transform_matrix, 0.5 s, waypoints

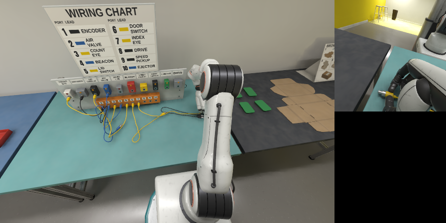R 531 -232 852, 5 -37 -93, -100 2 -6, 0, tips 25 51 154, 27 80 156, 9 64 89, -14 60 80, -31 60 73. Base. Head -8 49. Camera 20 145 1495, 65 -9 -75, -14 -99 0
matrix: -0.037 -0.998 0.046 0.531 -0.928 0.017 -0.372 -0.232 0.370 -0.057 -0.927 0.852; gripper: 0.000; thumb: 0.025 0.051 0.154; index: 0.027 0.080 0.156; middle: 0.009 0.064 0.089; ring: -0.014 0.060 0.080; little: -0.031 0.060 0.073
base: 0.000 0.000 0.000
head: -0.135 0.849

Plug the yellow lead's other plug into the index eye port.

matrix: 0.302 -0.934 0.192 0.463 -0.875 -0.352 -0.334 -0.084 0.379 -0.067 -0.923 0.936; thumb: 0.026 0.060 0.151; index: 0.028 0.072 0.152; ring: -0.014 0.060 0.079
head: -0.133 0.849
